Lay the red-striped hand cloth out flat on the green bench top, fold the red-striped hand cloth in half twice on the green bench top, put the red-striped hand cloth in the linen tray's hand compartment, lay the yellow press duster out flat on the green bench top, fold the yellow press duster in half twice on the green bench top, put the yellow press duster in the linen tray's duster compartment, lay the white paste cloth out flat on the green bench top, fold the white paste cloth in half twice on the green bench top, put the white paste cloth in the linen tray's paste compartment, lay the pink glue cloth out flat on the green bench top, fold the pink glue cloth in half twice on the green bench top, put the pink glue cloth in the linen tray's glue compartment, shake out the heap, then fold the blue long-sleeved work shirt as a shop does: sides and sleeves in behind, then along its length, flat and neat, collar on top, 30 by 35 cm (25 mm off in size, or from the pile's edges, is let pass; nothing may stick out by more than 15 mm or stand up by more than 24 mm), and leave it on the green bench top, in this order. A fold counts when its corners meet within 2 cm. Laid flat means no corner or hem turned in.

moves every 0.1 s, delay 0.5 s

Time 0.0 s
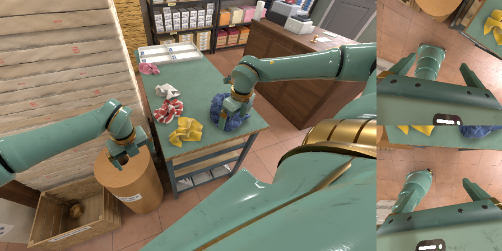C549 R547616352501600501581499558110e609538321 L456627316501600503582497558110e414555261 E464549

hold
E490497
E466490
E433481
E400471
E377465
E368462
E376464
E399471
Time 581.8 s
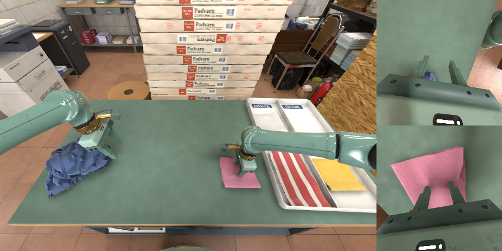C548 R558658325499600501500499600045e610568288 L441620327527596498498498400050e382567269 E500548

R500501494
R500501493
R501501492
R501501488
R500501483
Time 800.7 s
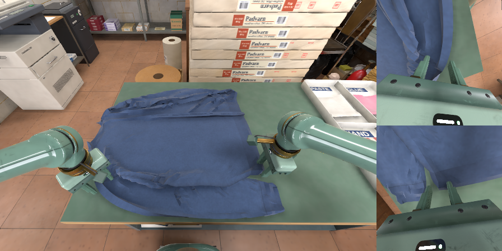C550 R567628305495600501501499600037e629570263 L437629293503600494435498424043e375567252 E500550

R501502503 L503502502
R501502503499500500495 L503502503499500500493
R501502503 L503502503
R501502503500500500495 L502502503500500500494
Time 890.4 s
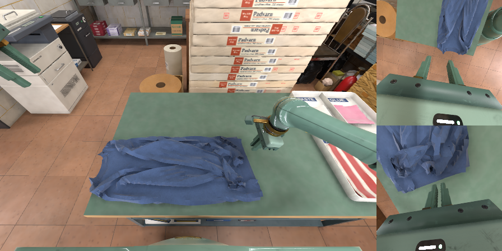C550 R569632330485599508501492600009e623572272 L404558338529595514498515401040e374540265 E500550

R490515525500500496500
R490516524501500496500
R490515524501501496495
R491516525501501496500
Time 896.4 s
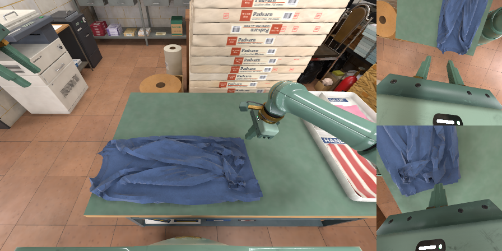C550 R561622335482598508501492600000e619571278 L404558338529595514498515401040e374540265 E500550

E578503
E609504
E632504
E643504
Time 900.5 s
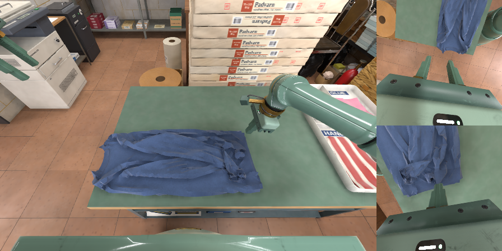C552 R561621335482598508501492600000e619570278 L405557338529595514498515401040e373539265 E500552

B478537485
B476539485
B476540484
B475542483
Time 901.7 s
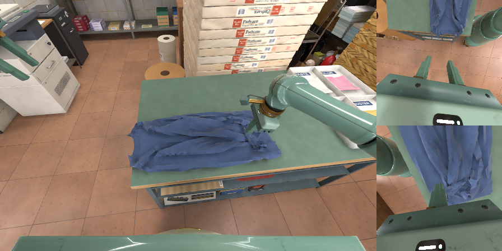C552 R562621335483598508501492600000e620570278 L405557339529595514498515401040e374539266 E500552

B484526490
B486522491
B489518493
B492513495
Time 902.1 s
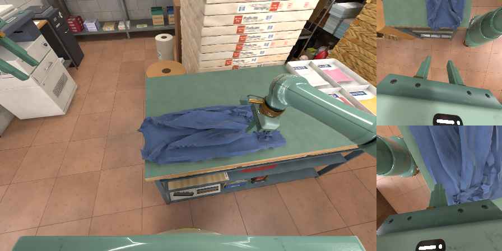C552 R562621335483598508501492600000e621570280 L405557339529595514498515401040e376539266 E500552

B495508497
hold
B499503497
B499507494
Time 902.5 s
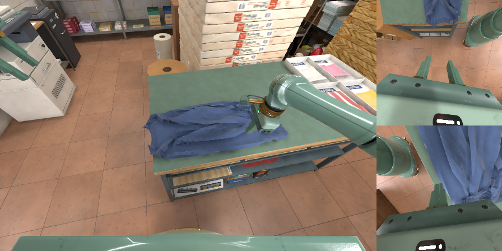C552 R562621335483598508501492600000e620570278 L405557339529595514498515401040e374539266 E500552

B498512489
B497516485
B495520480
B494525476
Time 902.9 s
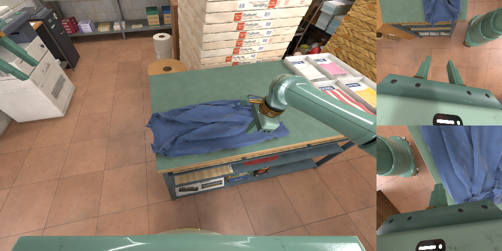C552 R561621335483598508501492600000e619570278 L405557338529595514498515401040e374539265 E500552

B494530472
B494534468
B493537464
B492541461
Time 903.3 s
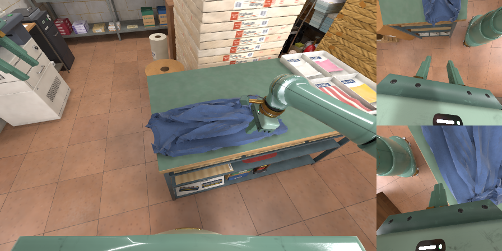C552 R562621335483598508501492600000e620570279 L405557338529595514498515401040e375539265 E500552

B491544459
B491546457
B491548454
B490550452
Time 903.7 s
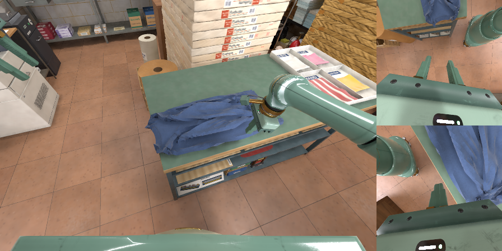C552 R562621335483598508501492600000e620570278 L405557338529595514498515401040e374539265 E500552

B490551452
B490552452
B490552451
B490552451
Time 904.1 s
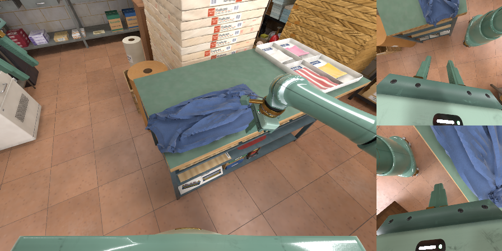C552 R561621335483598508501492600000e621570281 L405557339529595514498515401040e376539264 E500552

B491551452
B491550453
B491548455
B491546457
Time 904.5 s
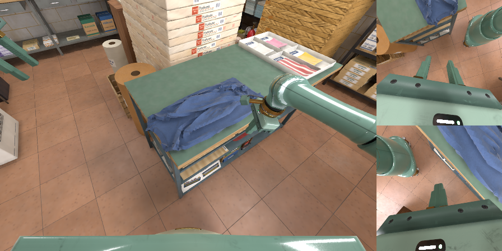C552 R561621335482598508501492600000e621570281 L405557339529595514498515401040e376539264 E500552

B492543459
B492540462
B492537465
B493533469
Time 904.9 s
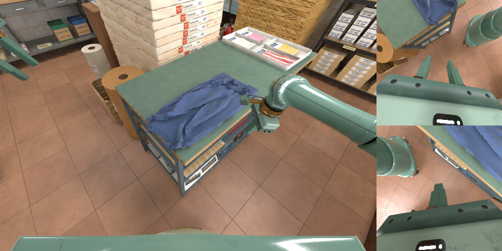C552 R562621335483598508501492600000e621570280 L405557339529595514498515401040e376539264 E500552

B494529473
B495524477
B496520481
B497516485
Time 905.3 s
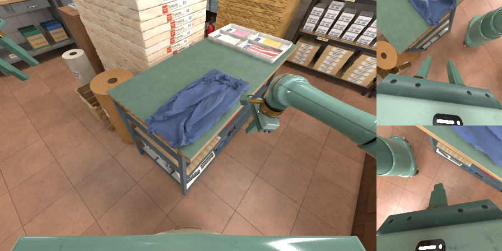C552 R562621335483598508501492600000e620570278 L405557339529595514498515401040e374539265 E500552

B498511490
B498505495
B499503497
B500506495
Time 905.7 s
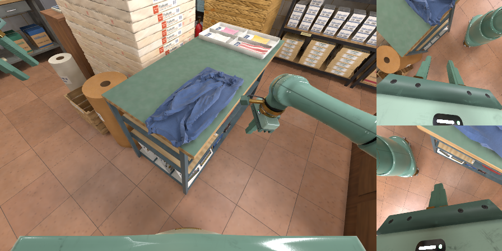C552 R562621335483598508501492600000e620570279 L405557339529595514498515401040e375539265 E500552

B501512490
B501518485
B501525480
B501531475
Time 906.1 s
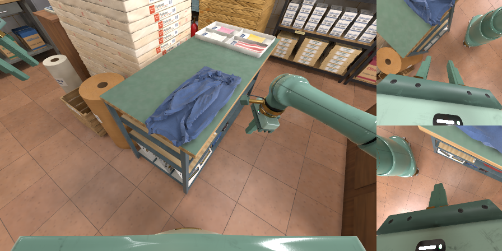C552 R562621335483598508501492600000e620570278 L405557339529595514498515401040e374539265 E500552

B502537470
B502542466
B502546462
B503550459
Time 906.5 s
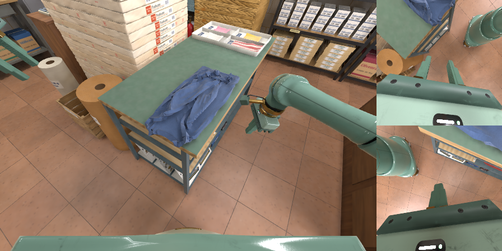C552 R561621335482598508501492600000e619570278 L405557338529595514498515401040e374539265 E500552

B503553457
B503555455
B503557454
B503558453
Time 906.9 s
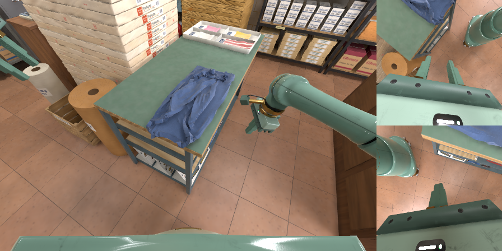C552 R562621335483598508501492600000e619570278 L405557338529595514498515401040e374539265 E500552

B504558453
B504557453
B503556455
B503554457
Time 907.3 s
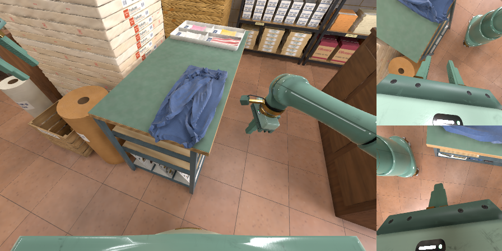C552 R562621335483598508501492600000e621570280 L405557339529595514498515401040e376539263 E500552

B503550459
B502546462
B502542466
B502537470
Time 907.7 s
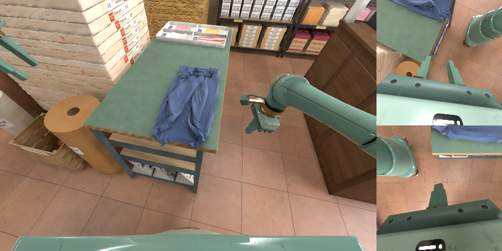C552 R562621335483598508501492600000e622570280 L405557339529595514498515401040e376539263 E500552

B501532474
B501526479
B501520484
B500513489
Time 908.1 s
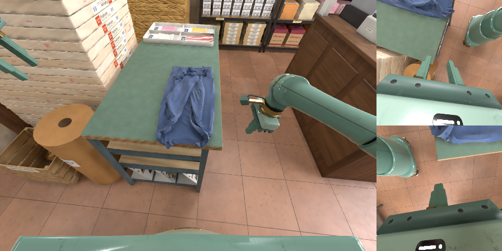C552 R562621335483598508501492600000e620570278 L405557339529595514498515401040e374539266 E500552

B500506495
hold
hold
hold
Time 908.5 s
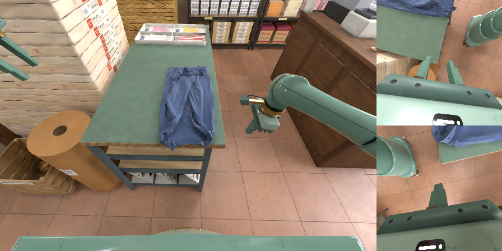C552 R562621335483598508501492600000e621570279 L405557339529595514498515401040e375539265 E500552

hold
hold
hold
R493504499504500500514 L514516498503500501503
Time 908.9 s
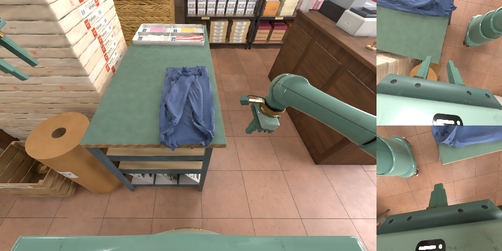C552 R562621335483598508501492600000e619570278 L405557339529595514498515401040e374539266 E500552

R486508498508500499515 L526533497507499502507
R482510497510500499500 L532540497509499502500
R482509498510501499508 L532538497509499502510
R483509498510501499500 L533538497508499502500
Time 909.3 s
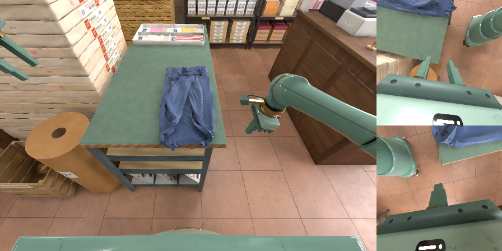C552 R562621335483598508501492600000e620570278 L405557339529595514498515401040e374539265 E500552

R484510497510500499507 L534538496508499502504
R484510497510500500500 L535538496509499502500
R484510497510500500508 L534538497509499501503
R484510497509501499500 L533539497509499501500
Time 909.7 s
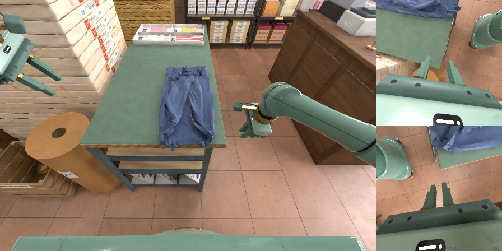C552 R556625335484597519501481598023e619573277 L415570338526594523499525403043e372544261 E500552

R483509497509501499507 L533540496509499502504
R484509498510500499500 L532541496508499502500
R484509498510500499507 L532540497508499502503
R483508498510500499500 L533539497509499502500
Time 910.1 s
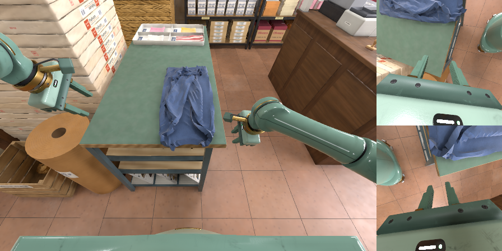C552 R548630334485593534502465594038e616580274 L431588336522590536499537407057e373552260 E500552

R483508498510500499508 L533539496509499502504
R484509497510501499500 L534540496509499502500
R484510497510501499508 L535540496509498502503
R484509498510500499500 L535539495509498502500
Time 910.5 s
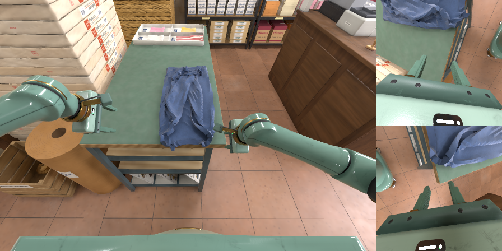C552 R541634333487587547502453588052e612586273 L445605335519586547499548412064e377564263 E500552

R484508498510500499507 L534539495509499502504
R483507497510500500500 L533539496509499503500
R483508497509500500500 L531537497508499503500
R490505498506500499500 L520523498505499501500
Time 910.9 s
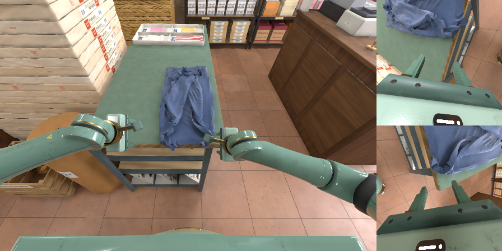C552 R535637332488581558501442581068e608591271 L457620334517581556499557418071e384575265 E500552

R496501499
hold
hold
hold
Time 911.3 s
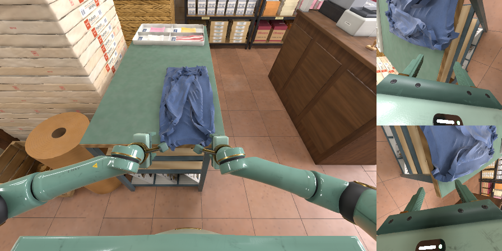C552 R527642331489571570501430571075e600598268 L473638332512573567498568427075e401595264 E500552

hold
hold
L499501500
hold
hold
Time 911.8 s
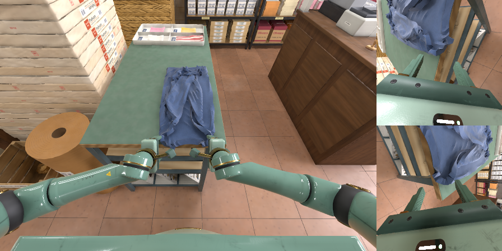C552 R526642331490569571500428570075e599599267 L475640332512572568499569428075e402597263 E500552

hold
R501502508500502499507 L500503508501499502507
R501505517501503498513 L500506517501497503513e511501511
R501506522501503497500 L500507521501496503500
R501506521501503497507 L500506521501497503507
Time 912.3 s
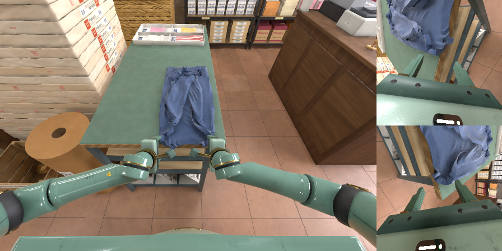C552 R526642331490569571500428570075e599599267 L475641332512572568499569428075e402596263 E500552

R500506520500503497500 L500506519501497503500
R500507519501503497500 L500507518501497503500
R500511513501502498500 L500511513500498502500
R500515506500501499500 L500515507500499501500
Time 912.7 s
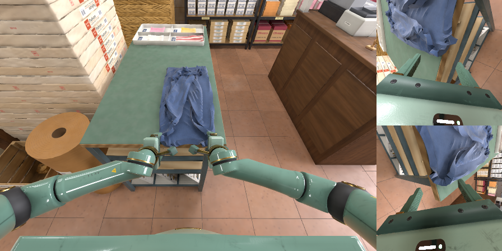C552 R526644336493569572501428569088e597599269 L475643337508572569499570428088e404597265 E500552

R500517502 L500517503
R500518501 L500517502
R500518502 L500517502
R500518502 L500516502
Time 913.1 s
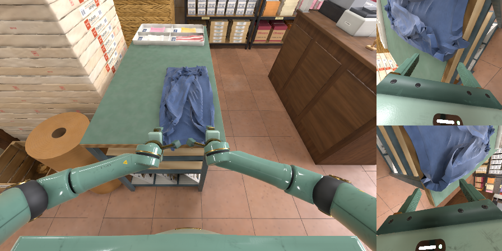C552 R526648344499568573501427568095e591600273 L475647345502571570499570429095e411598270 E500552

R500517501e495501502 L500516502
R499516500 L500515501
R499512500 L500512501
R500509500 L500510500
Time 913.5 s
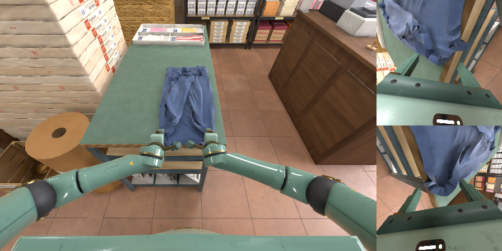C552 R526655346500569573501427569095e588601273 L475654347501571570499570429095e414599270 E500552

R500507500 L500508499
R500507499500500500494 L500508499500500500494
R500504498502500500500 L500504498501500500500
R501501496503500500492 L499502495502500500493
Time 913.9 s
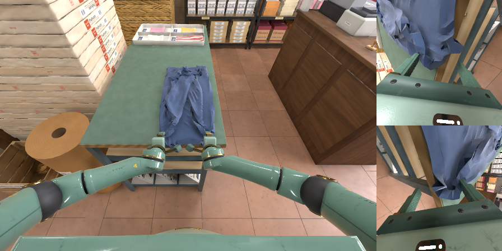C552 R526662346500569573501427569095e586601273 L475660348502571570499570429095e416600270 E500552

R501501494503500500500 L499501494503500500500
R501501493503500500492 L500502493503500500493
R501500493503500500500 L500501493503500500500
R501501493502500500493 L499502492502500500492
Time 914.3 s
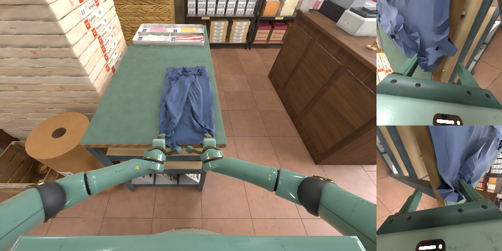C552 R526664347500568574501426568089e585602273 L475663348501570571499571430090e417601270 E500552

R501501494502500500500 L499501493502500500500
R501502493502500500493 L499502493502500500493e497500497
R501501493503500500500 L499501494502500500500
R502502493502500500493 L498502493502500501492
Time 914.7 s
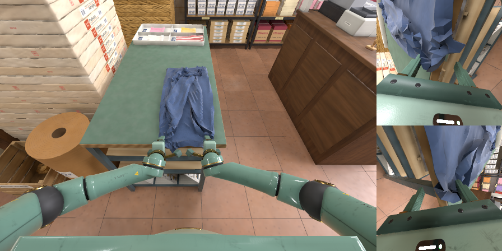C552 R526663345500563578501422563077e586603271 L475662346502565576499576435078e416602267 E500552

R501501494502500500500 L499501493502500501500
R501502493502500500500 L499503493502500500500
L499503495
hold
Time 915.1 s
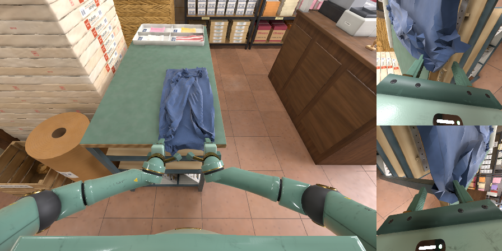C552 R526663343500559581501419559065e587604269 L474661344502561579499579439065e415603265 E500552

hold
hold
hold
hold
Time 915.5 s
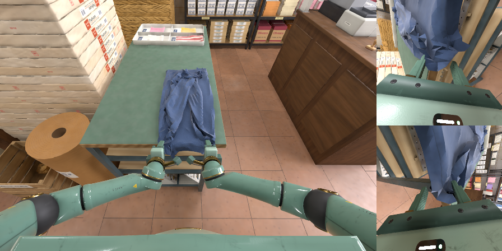C552 R526662341500554584501416554059e588605266 L474661342502557582499582443059e415604263 E500552

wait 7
R500498499 L500498498
R500494500500500500503 L500495499
R500495503502500500500 L500495502502500500500
R500497506504500500494 L500497506505500500503
R500498507506500500500 L500499507506500500500
R501498506506500500491 L501498507505500500488
R501495503 L501494503503500500500
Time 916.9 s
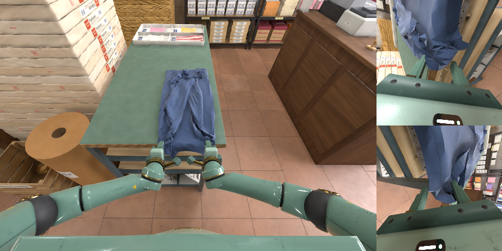C552 R526661340500554584501416554062e588605266 L474660341502558582499582442058e414604262 E500552

R500491500501500500492e503498503 L500490499501500500494
R500490498 L500489497
R500491497500500500493 L500490497500500500490
R501492498500500500494 L500491498500500500492
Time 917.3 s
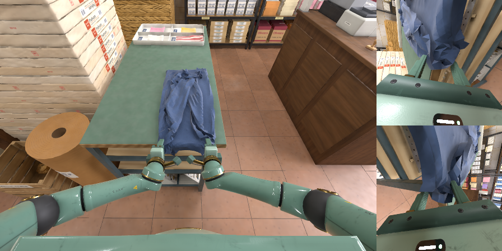C552 R527660343500548588500412548048e587605266 L474659344502551586499586449048e416604263 E500552

R500492499500501500492 L500493498501500500494
R500493499500501500492 L500494499
R499493499500500500496 L500494499500500500494
R500495501 L500495501
